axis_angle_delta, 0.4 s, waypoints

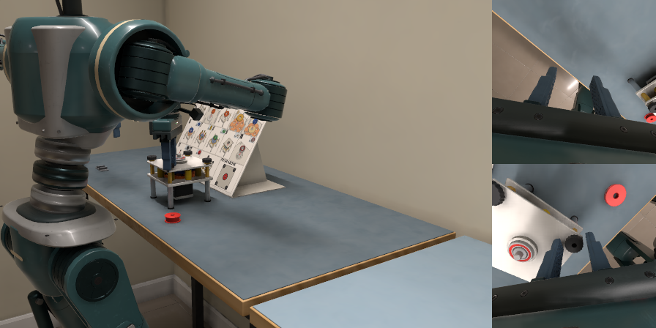R 295 62 123, 1 -1 -100, -78 -62 0, 35. L 296 374 162, 0 0 -100, 34 -94 0, 50. Base. Camera -480 -1050 455, 67 71 -24, 73 -69 0

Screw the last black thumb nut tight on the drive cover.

right position: 0.0 0.2 0.0; rotation: 0.05 0.04 1.00 21.7
base: 0.0 0.0 0.0
